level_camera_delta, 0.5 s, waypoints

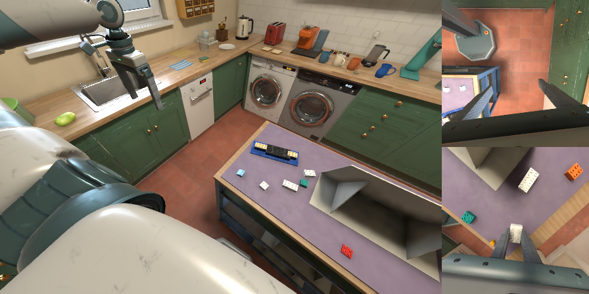R 792 585 -155, 1 100 0, 100 -1 -7, 30. L -289 325 499, 0 100 0, -86 0 51, 128. Base. Camera 1530, 0 77 63, 100 0 0

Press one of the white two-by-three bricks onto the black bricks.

R341500562499429501490 L500500500 B500500500
